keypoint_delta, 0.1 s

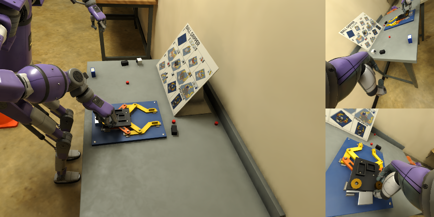R -168 683 590, -1 100 -1, 97 1 -23, 29, tips 15 25 124, 24 68 125, 6 69 125, -10 42 61. L -324 618 1243, -1 100 -1, -83 0 55, 17, tips 17 -25 107, 17 -69 108, 6 -44 74, -10 -40 66. Base. Camera 1575, 7 70 71, 100 -10 0

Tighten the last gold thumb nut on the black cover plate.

R500499498505501484497501523t500500500i500501500m500500500r500499504 L500500500497500503504500498t500500500i500500500m500500500r500500499
